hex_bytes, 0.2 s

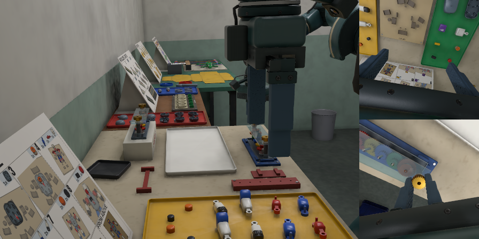R 239 346 1246, 0 100 0, -69 0 72, 23. L 93 124 414, 0 100 0, -1 0 -100, 110. Base. Camera 429, -1 26 97, 100 4 0

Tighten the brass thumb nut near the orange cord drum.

800800800800802CF3FF9800800800800800800000800800800
